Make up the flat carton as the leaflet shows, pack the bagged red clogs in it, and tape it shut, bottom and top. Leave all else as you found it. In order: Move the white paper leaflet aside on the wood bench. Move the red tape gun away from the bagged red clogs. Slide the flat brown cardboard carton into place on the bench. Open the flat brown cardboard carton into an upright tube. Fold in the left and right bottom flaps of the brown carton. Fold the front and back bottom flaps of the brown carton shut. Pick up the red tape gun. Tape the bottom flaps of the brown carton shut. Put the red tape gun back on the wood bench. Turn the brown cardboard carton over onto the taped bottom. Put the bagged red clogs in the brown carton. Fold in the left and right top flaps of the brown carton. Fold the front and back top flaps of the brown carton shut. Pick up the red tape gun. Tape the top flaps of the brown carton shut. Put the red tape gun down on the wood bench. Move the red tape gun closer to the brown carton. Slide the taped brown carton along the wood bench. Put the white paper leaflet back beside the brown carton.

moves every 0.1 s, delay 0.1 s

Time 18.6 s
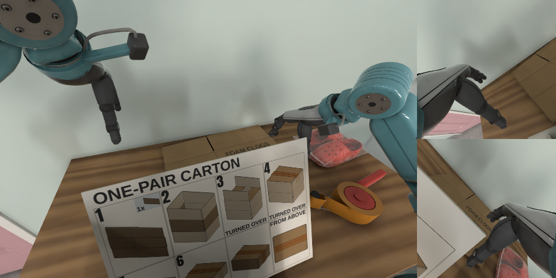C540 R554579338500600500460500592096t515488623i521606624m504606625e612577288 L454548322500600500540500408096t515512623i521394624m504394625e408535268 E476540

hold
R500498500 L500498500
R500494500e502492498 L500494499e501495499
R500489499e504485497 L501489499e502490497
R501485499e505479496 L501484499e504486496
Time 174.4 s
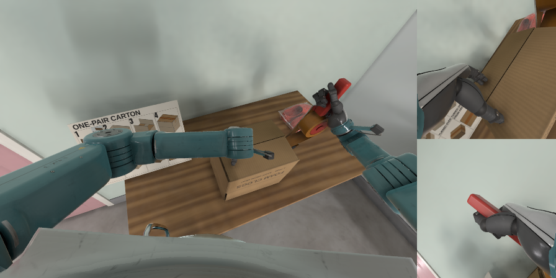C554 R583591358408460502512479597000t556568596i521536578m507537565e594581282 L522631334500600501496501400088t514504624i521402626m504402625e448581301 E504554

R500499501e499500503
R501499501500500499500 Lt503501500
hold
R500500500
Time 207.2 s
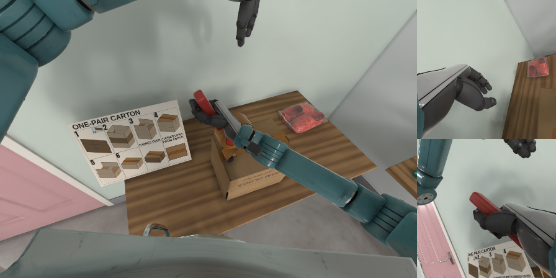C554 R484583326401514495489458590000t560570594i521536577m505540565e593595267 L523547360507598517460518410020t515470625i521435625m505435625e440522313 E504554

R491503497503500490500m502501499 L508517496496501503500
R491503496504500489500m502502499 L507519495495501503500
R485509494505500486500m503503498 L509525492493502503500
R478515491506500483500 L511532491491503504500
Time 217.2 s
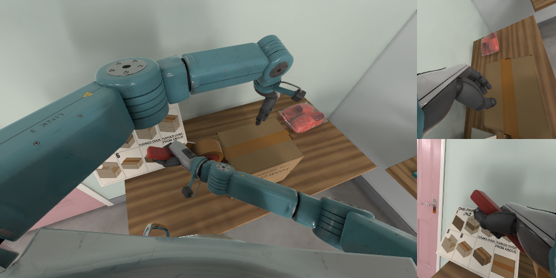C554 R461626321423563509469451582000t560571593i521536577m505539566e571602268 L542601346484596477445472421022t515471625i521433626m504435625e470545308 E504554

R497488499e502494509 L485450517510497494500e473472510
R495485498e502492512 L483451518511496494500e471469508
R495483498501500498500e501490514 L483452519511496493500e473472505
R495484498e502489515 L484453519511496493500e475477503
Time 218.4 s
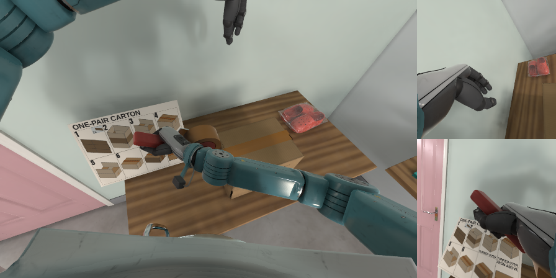C554 R457607320423563509468450581000t560571593i521536577m505539566e573594279 L512548364509598519458521412021t515471625i521435626m504435625e429522312 E504554

R499483499e501487513 L445497493502497499500
R499484499500500497500e500488512 L449497495502497499500
R499490499e500491509 L468498497
Re500495505 L489500498
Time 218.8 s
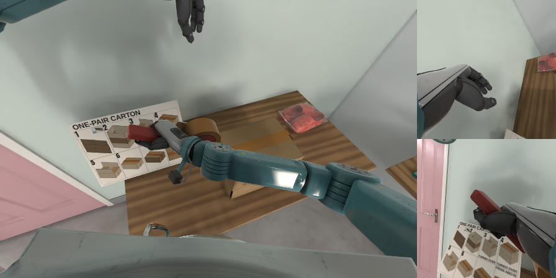C554 R457600320423564509468450581000t560571593i521536577m505539566e573590283 L489546362510596524463526411021t515471625i521435626m504435625e407524306 E504554

Re501497503
Re501497503
Re501497503
Re501497503 L499500500
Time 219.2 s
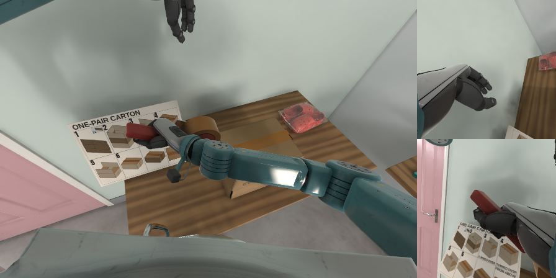C554 R457599320424564509468450581000t560571593i521536577m505539566e573589284 L486545362510597524463526411021t515471625i521435626m504435625e405525305 E504554

R503497501500500499500e504496502 L499500500
R520487502499499504500e521495498 L498501498
R538477503497499509500e539493493 L496503495500501500500
R547472504496499511500e547491489 L495505494500502500500
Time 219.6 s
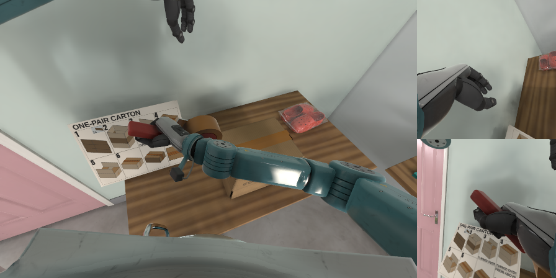C554 R460597320421561508469450581000t560571593i521536577m505539566e577589283 L486546361510597524463526411021t515471625i521435626m504435625e405525304 E504554

R546470505496498512500e545490487 L495504493500502500500
R545471505496498512500e542489485 L494504493500502500500
R545472504496498512500e539489482 L494504493500502500500
R545474504496498513500e536489480 L494504494500502500500
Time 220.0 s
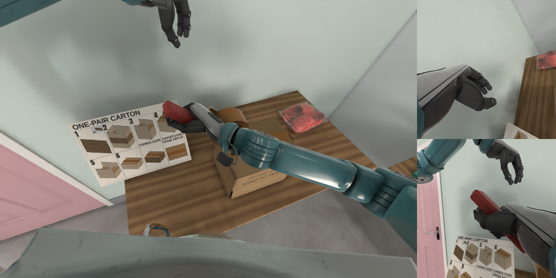C554 R479584322411545503477450583000t560571593i521536577m505539566e595586276 L483547359511596524460526412021t515471625i521435626m504435625e401526303 E504554

R546475505496499513500e533488479 L494503493500502500500
R549480506496499511500e531489476 L494504494500502500500
R551484507497499511500e528489473 L494504494500502500500
R553487511497500512500 L494504494499502500500
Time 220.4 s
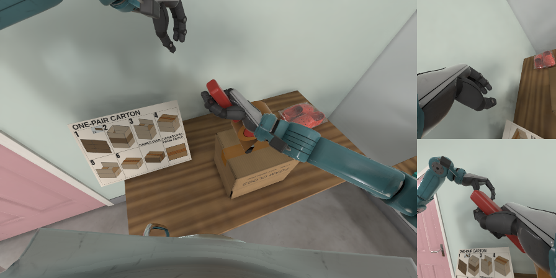C554 R498574324404527499485452586000t560571593i521536577m505539566e609582266 L481549356512596524458527413021t515471625i521435626m504435625e397527301 E504554

R555490511496499511500 L493504493499502500500
R553490512495499510500 L494504493500502500500
R549489513496500510500 L494504493500502500500
R549489513496500511500 L494503493500502500500
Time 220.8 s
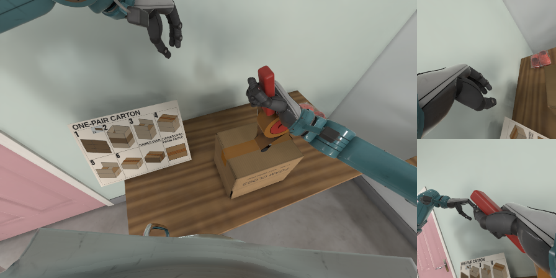C554 R520568328400509497494455589000t560571593i521536577m505539566e618577257 L478551353512596523455526414021t515471625i521435626m504435625e393529298 E504554

R549489513496500511500 L494503493500502500500
R550488514496500511500 L494503493500502500500
R550489515497501510500 L494506492500502500500
R550492514498501506500 L499518485499504501500
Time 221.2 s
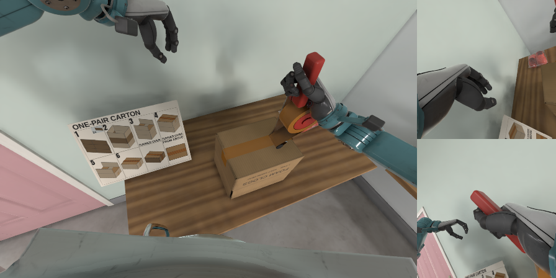C554 R542563334400491497501460592000t560571593i521536577m505539565e623573252 L476552351513596523453527416021t515471625i521435626m504435625e390530295 E504554

R548496513499500503500 L504530477498507502500
R547498513499500502500 L506537473497508502500
R545498513 L507539472497508502500
R545498513499500501500 L507539473497508502500
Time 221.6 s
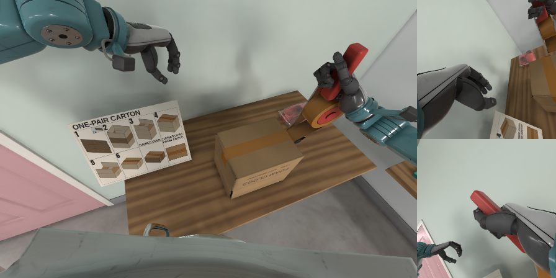C554 R563560340401483498505462592000t560571593i521536577m505538565e626568251 L476563342513597520445524420021t515471625i521435626m504435625e387535293 E504554

R546499513499500501500 L507538474497508502500
R547499513500500501500 L507537473497508502500e497512497
R546498512500500501500 L507536473497508502500
R546499513499500501500 L507537473497508502500
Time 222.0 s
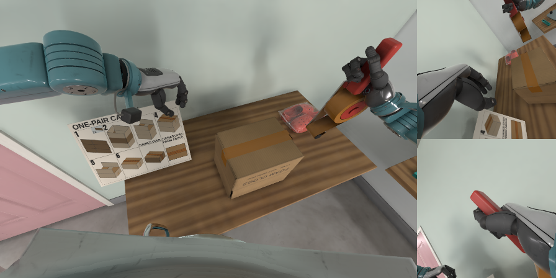C554 R583560345402480498506463593000t560571593i521536577m505538565e625566255 L479580330512598515435519426021t515471625i521435626m504435625e386541292 E504554

R543499513499500501500 L506536475497507502500
R526499509 L503522485498505501500
R508499503 L501508495
hold
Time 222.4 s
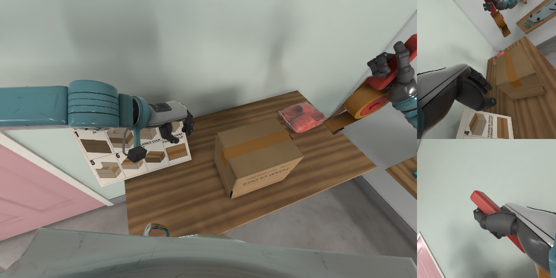C554 R600560350403478498507465593000t559571593i521536577m505538565e621565264 L482593320510599510428514432021t515471625i521435626m504435625e386548291 E504554

R499499499500500500500
hold
hold
hold
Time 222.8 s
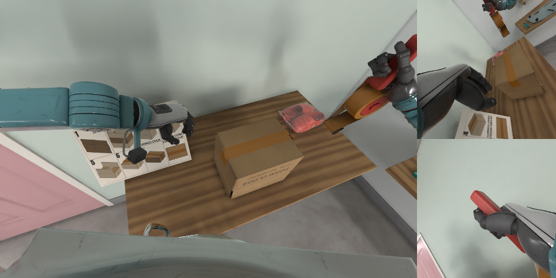C554 R600560350403476498507465593000t559571593i521536577m505538565e621566264 L482593320510599510428514432021t515471625i521435626m504435625e386548291 E504554

L499499500
R499498499
hold
hold
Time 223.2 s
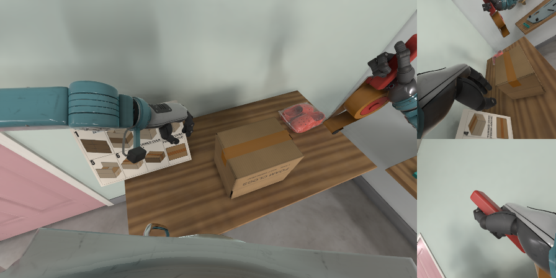C554 R600559350403476498507465593000t559571593i521536577m505538565e621566264 L482593320510599510428514432021t515471625i521435626m504435625e386548291 E504554

hold
B501498500
B502492501
B505483502
B508474503
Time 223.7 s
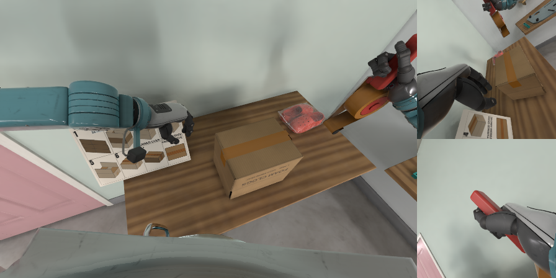C554 R600559350403477498507465593000t559571593i521536577m505538565e621566263 L482593320511599510428514432021t515471625i521435626m504435625e386548291 E504554

B511466503
B513459504
B515453505
B516447505
